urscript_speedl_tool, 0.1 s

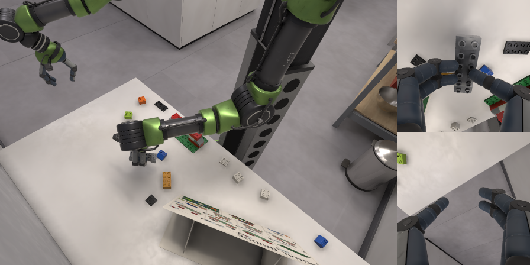R -449 666 711, 1 100 1, -94 1 -35, 46, tips 0 -33 146, 12 31 146, -12 31 146. L -120 768 453, 0 100 -1, 4 1 100, 15, tips 0 16 129, 12 -16 131, -12 -16 131. Base. Camera 1629, 9 80 60, 99 -11 0

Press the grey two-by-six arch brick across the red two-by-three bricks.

speedl(in_tool([-0.002, -0.004, -0.001, 0.00, 0.00, 0.00]), a=5) # right
rq_move(161) # right
set_thumb([0.000, 0.000, 0.000]) # right
set_index([0.000, 0.000, 0.000]) # right
set_middle([0.000, 0.000, 0.000]) # right
speedl(in_tool([-0.120, 0.223, -0.020, 0.01, -0.01, 0.73]), a=5) # left
rq_move(255) # left
set_thumb([0.000, 0.000, 0.000]) # left
set_index([0.000, 0.009, -0.004]) # left
set_middle([0.000, 0.000, 0.000]) # left
set_base([0.000, 0.000, 0.00])
